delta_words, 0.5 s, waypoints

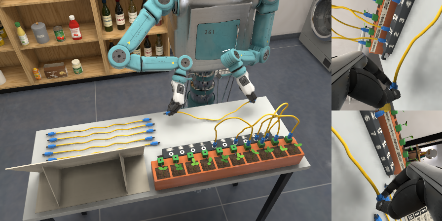R 7 923 869, -48 87 -15, 16 -8 -98, 1, tips 15 35 124, 16 58 125, 6 45 62. L 393 923 944, 50 86 6, -25 8 96, 3, tips 21 -34 124, 16 -58 126, 6 -46 61. Base. Camera 987, -1 72 69, 100 1 0

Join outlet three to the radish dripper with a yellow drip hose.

R right 16 up 19 near 22 tipnear 5 cw 7 tipright 16 close 1t505536481i508465480m500500500 L left 9 up 20 near 41 tipnear 12 ccw 11 tipleft 12 close 3t498482494i503518493m500501501
